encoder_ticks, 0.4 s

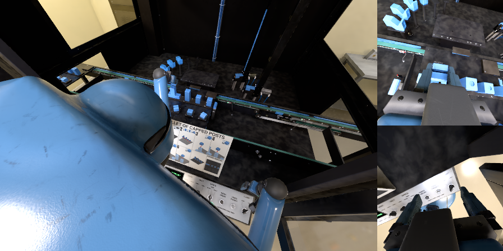R joints -25 0 115 -1 -110 10, 406 -67 113, 8 3 -100, 26 -97 0, 94. L joints 58 37 83 20 -74 -23, 514 764 312, 65 40 -64, 53 -85 0, 37. Torso joints 686. Base. Head 51 53. Camera 77 58 854, 38 47 -80, 77 -63 0
1765,2045,3355,2040,801,2157,94,2704,2468,2989,2277,1210,1787,37,686,0,0,2048,2624,2650

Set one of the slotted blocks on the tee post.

1765,2044,3355,2040,801,2157,94,2726,2463,2968,2299,1226,1756,0,686,0,0,2048,2624,2650
